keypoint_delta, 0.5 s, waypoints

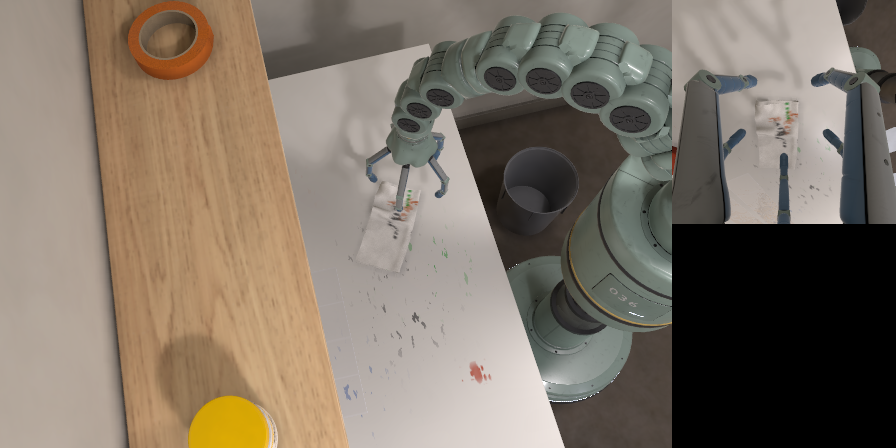R 77 1259 582, 0 100 0, 34 0 -94, 130, tips 0 -71 192, 68 -22 191, 42 58 192, -42 58 192, -67 -22 192. Camera 1341, -6 93 35, 100 6 0

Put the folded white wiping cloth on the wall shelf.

R500500500484500542514500459t500477501i560481482m515521500r485521500l440481482
